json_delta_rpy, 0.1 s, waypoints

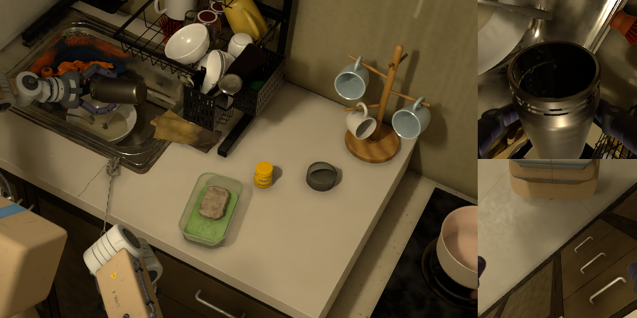R 283 28 967, 0 0 -100, 0 100 0, 126, tips 0 -74 146, 0 74 147. L 354 755 898, 89 21 -40, 19 64 75, 59, tips 0 38 146, 0 -38 146. Camera 163 -706 2340, 23 61 -76, 96 -28 7

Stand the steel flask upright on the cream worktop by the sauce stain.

{"right": {"position": {"x": -0.2, "y": 0.7, "z": -0.1}, "rotation": {"roll": 0.1, "pitch": -0.1, "yaw": 0.0}}, "left": {"position": {"x": -1.0, "y": -13.8, "z": 3.1}, "rotation": {"roll": 12.3, "pitch": 3.3, "yaw": -5.5}, "grip": 0.35, "thumb": {"thumb_x": 0.0, "thumb_y": -27.9, "thumb_z": -7.7}, "index": {"index_x": 0.0, "index_y": 41.4, "index_z": -13.9}}}
